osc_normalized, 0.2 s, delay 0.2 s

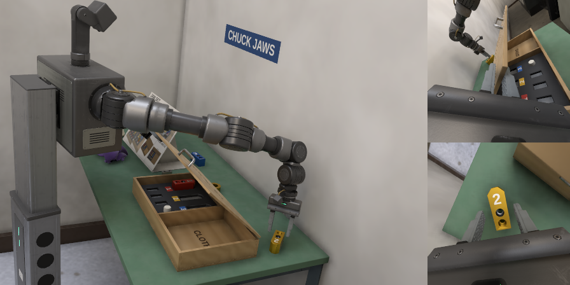R 531 -612 70, -15 -9 -98, -53 85 0, 56. L 365 -70 252, -3 -98 -18, -66 15 -74, 14. Base. Camera -556 -1457 880, 61 71 -35, 78 -62 12

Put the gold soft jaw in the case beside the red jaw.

[0.000, -0.002, -0.070, 0.000, 0.000, 0.000, -0.01, 0.000, 0.000, 0.000, 0.000, 0.000, 0.000, 0.76, 0.000, 0.000, 0.000]
